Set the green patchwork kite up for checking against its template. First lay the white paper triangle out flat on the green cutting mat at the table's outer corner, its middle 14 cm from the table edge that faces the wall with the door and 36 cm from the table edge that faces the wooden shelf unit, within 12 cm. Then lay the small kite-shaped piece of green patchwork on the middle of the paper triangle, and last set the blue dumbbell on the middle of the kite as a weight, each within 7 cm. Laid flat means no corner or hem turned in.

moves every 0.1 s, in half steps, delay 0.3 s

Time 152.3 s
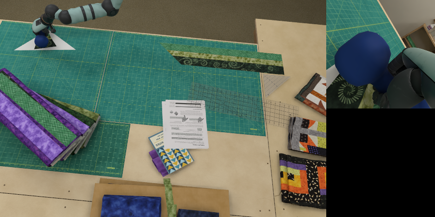C562 R332813536495597524402500480000t516539621i521554624m505549623r488558622l468567609e436769553

R496492497
R496492497
R496492497
hold
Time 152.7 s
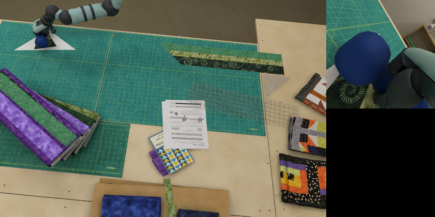C562 R332814536495597524402500480000t516539621i521554624m505549623r488558622l468567609e436769553

R496492500
R495492498
R496492497
R496492497
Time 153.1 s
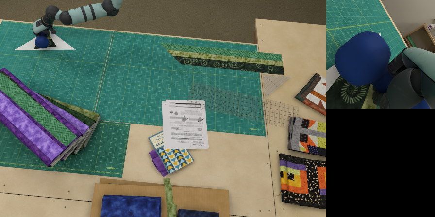C562 R332814536495597524402500480000t516539621i521554624m505549623r488558622l468567609e436769554

hold
R497492499
R496492497
R496492497
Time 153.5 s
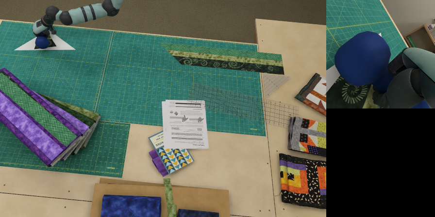C562 R332815536495597524402500480000t516539621i521554624m505549623r488558622l468567609e436769554

hold
R496492500
hold
hold
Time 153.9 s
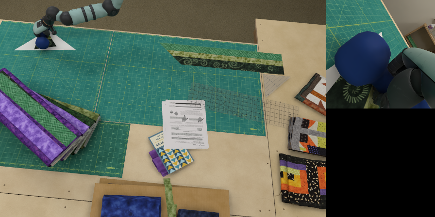C562 R332816536495597524402500480000t516539621i521554624m505549623r488558622l468567609e436770554

hold
hold
R497488495
R496486493
R495486491
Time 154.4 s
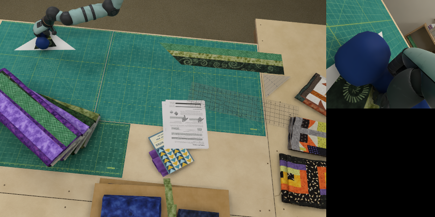C562 R332816536495597524402500480000t516539621i521554624m505549623r488558622l468567609e436770554

R494488492
R496490493
R497490495
R496490497
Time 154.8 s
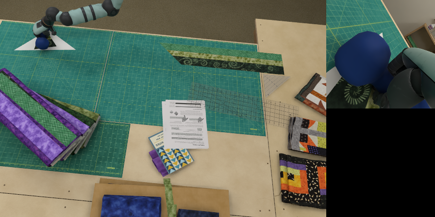C562 R332816535495597524402500480000t516539621i521554624m505549623r488558622l468567609e436769554

hold
hold
hold
R496500500t504527487i499482492m500498498r500497499l500499500
Rt501507498i500500499m500513502r499509501l499503500
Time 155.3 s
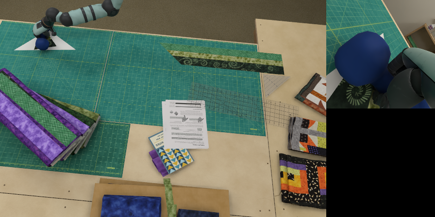C562 R332816535495597524402500480000t516539621i521554624m505549623r488558622l468567609e436769553

Rt499480504i502523503m500526504r498522501l497514501
R499496498500498500500t499469503i503528502m500530503r498527500l497516501
Rt499467502i503529502l497513499
Rt500482500i502517499m500514499l499507499
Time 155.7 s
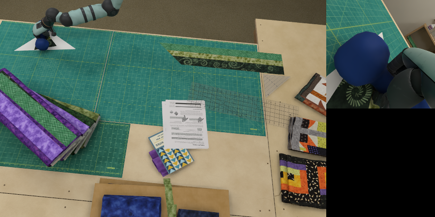C562 R332817535495597524402500480002t516538621i521554623m505555623r488563622l467570610e436769553

R504506503t500495500i501507500
Rm500505500
hold
Rl500501499
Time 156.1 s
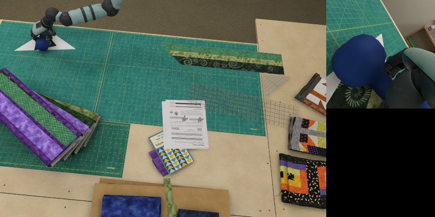C562 R331816534494597524402499479064t515506624i524586626m505583625r486586622l464587610e436769553

hold
hold
Ri500501500l500502499
R503500501t500505500i500499500m500498500r500496500l500499499
Rt500510500i500496500m500497500r500495500l501497499
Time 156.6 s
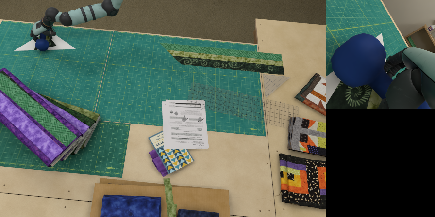C562 R331816535494597524402500479065t515507625i524587626m505586625r486587622l464586610e436769553

R500500500t500511500i500495500
Ri500495500m500497500r500496500l500497498
R500498500i500496500m500496500r500495500l501497499
R500496500t500500499i500496500m500495500r501494500l501496500
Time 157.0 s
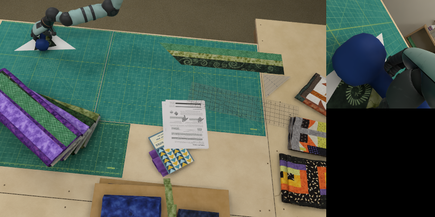C562 R331816535494597524402500479057t515513625i524586626m505584625r486583622l465581611e436769553

R500494500i500497500m500496500r500495500l501496500
R500494500i500497500m500497500r500496500l501496500
R500494500t500496501i500499500m500501500r500504500l499503500
Rt500493501i500504500m500505500r499508500l498508500
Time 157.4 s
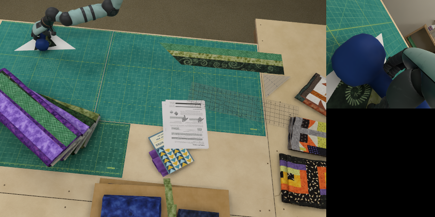C562 R331816535495597524402500479047t515518624i524581626m505580625r487577622l466577609e436769553

R500496500t500490501i501507500m500508500r499511500l498508500
R501496502t500493500
Rm500504500
Rl500501500
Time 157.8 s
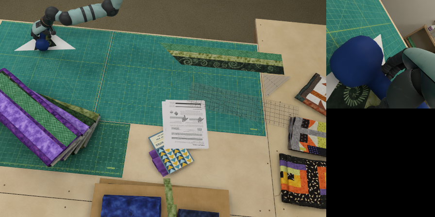C562 R331815535495597524402500479054t515513625i524581626m505581625r486581622l465581609e436769553

Rl500501500
Rl500501500
Rl500502500
hold
R502500499
R503500501
R503500501
hold
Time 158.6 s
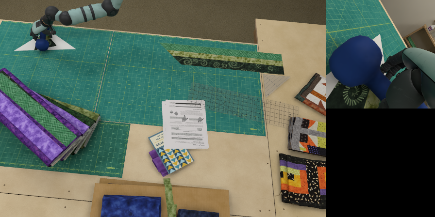C562 R331814535495597524402500479064t515507625i524586626m505587625r486586622l464586609e436769553

hold
R500484500t500497500i500504500m500503500r500504500l499503500
R500464500t500493500i501507500m500507500r499507500l499506499
R499452498t500490500i501510500m500510500r499510500l498508497
R501450497t500489500i501511500m500511500r499511500l498508497
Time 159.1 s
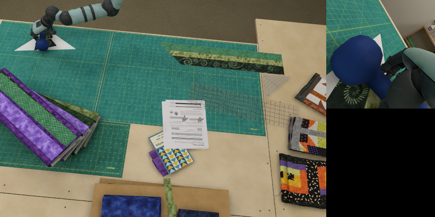C562 R332814535495597524402500479064t515507625i524586626m505587625r486586622l464586609e436769553

R502448495t500489499i501511499m500511500r499510500l498507497
R500442491t500491498i501508498m500510499r499509500l499507497
R498440483496498497500m500506500l499507497
R497438472494494497500
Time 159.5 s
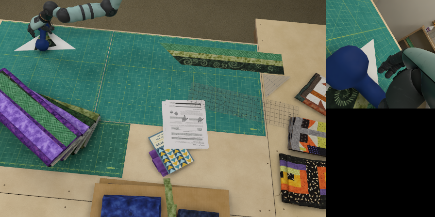C562 R332805535494597524402499479085t515497625i525597626m505597626r485597622l462593608e434768551

R497440456494492497500i500501500
R497444443491490496500
R500452439490488494500
R503460440490488494500
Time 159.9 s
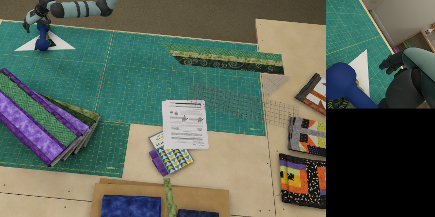C562 R332791531495598521403500477096t515488623i526605624m505606625r484606622l461600604e428763546

R510466436488488495500
R515472438488488495500
R519478441491488496500
R521482444491490496500
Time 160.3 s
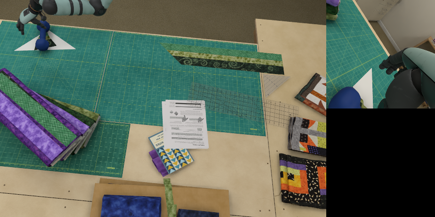C562 R332781517496599514405501469096t515488623i526605624m505606626r484606622l461600604e421755539

R521488446491492496500
R522492450492492497500
R520494456493494499500
R518496466495496498500
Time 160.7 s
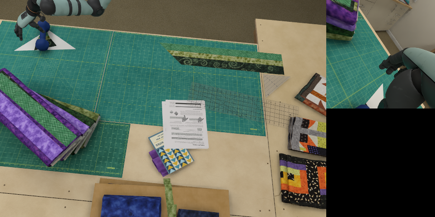C562 R336775503499600506408501460096t515488623i526605624m505606626r484606622l461601604e420752533

R510498481496496497500
hold
hold
R500500500
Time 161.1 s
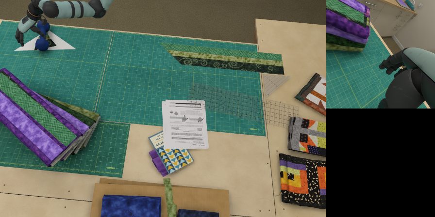C562 R340774493500600501410500456096t515488623i526605624m505606626r484606622l461601604e423752531

hold
hold
hold
hold
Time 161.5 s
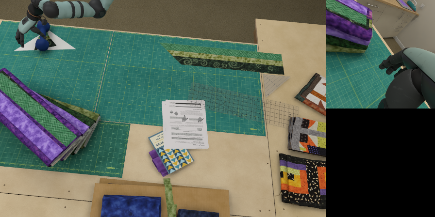C562 R341774493501600500411501455096t515488623i526605624m505606626r484606622l461601604e423752531

hold
hold
hold
hold
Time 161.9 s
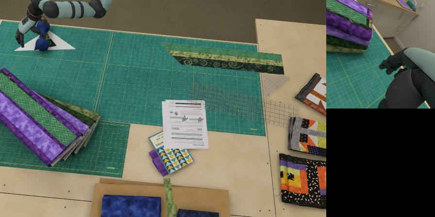C562 R341774493501600500411501455096t515488623i526605624m505606626r484606622l461601604e423752531

hold
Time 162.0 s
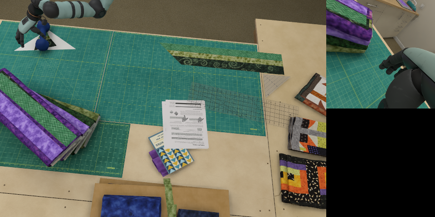C562 R341774493501600500411501455096t515488623i526605624m505606626r484606622l461601604e423752531

hold
hold
hold
hold
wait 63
done
